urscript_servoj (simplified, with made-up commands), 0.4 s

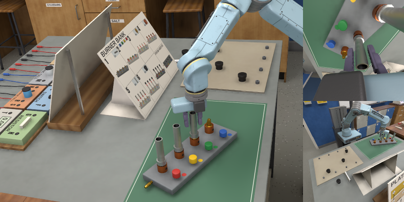R joints 6 48 57 96 -66 73 -70, 524 261 111, 0 0 -100, 90 43 0, 31. Torso joints 518. Base. Camera 261 1320 860, 31 -80 -52, -95 -30 -11
servoj([0.1006, 0.8455, 1.0025, 1.6821, -1.1516, 1.2725, -1.2132])
rq_move(144)
set_torso([0.518])
set_base([0.000, 0.000, 0.0000])

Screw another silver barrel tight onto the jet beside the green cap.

servoj([0.1255, 0.8734, 1.0503, 1.6739, -1.2049, 1.3118, -1.5203])
